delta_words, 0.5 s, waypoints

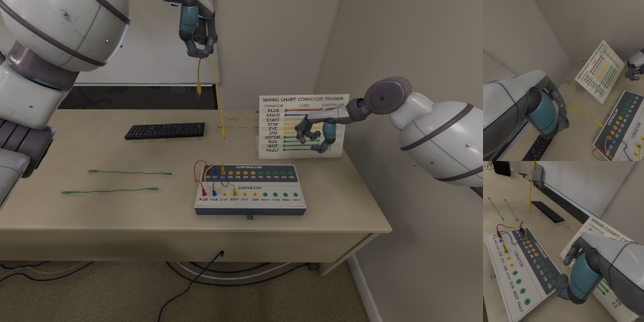R 232 405 475, -20 97 -14, -56 0 83, 12, tips 24 35 133, 26 81 135, 9 54 93. L -107 146 551, 0 100 0, -46 0 -89, 0, tips 24 -48 134, 28 -65 136, 9 -55 79. Base. Head 0 45. Camera 629, 0 71 71, 100 0 0

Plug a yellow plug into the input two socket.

R left 60 up 8 near 15 tipnear 1 tipleft 2 close 1t500500500m500500500 L right 62 up 11 near 91 cw 5t501495497i501505498m500500500 B500500500
